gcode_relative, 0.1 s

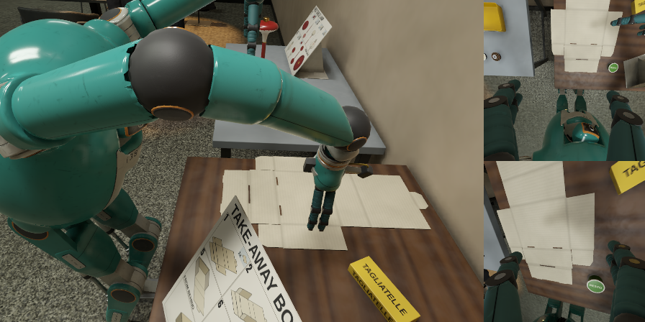R 590 -145 147, 1 31 -95, -3 -95 -31, 126, tips 0 -75 146, 12 74 147, -12 74 147. L 429 94 399, 0 0 -100, 0 -100 0, 126, tips 0 75 145, 12 -74 147, -12 -74 147. Base. Camera 418 -649 637, 1 78 -63, 100 3 5

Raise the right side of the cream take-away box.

T1 G91 G1 X0.1 Y-5.3 Z-0.1 A-1.4 B0.1 C1.1 S126.1
